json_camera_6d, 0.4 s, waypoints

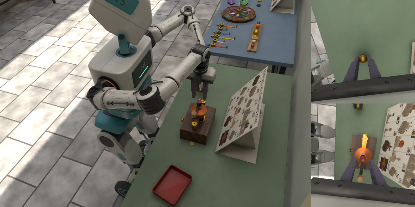R 210 -36 1212, 11 66 75, 91 23 -34, 42. L 274 -86 1544, 8 71 70, 92 22 -32, 27. Base. Camera 1093, -8 -70 -71
{"right": {"position": [0.210, -0.036, 1.212], "rotation": [0.394, -0.719, 0.573, 0.912, 0.228, -0.340], "gripper": 0.042}, "left": {"position": [0.274, -0.086, 1.544], "rotation": [0.380, -0.675, 0.633, 0.922, 0.217, -0.322], "gripper": 0.027}, "base": [0.000, 0.000, 0.000]}

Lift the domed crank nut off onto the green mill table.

{"right": {"position": [0.212, -0.023, 1.228], "rotation": [0.394, -0.719, 0.573, 0.912, 0.228, -0.340], "gripper": 0.042}, "left": {"position": [0.275, -0.071, 1.559], "rotation": [0.379, -0.675, 0.633, 0.922, 0.216, -0.321], "gripper": 0.015}, "base": [0.000, 0.000, 0.000]}
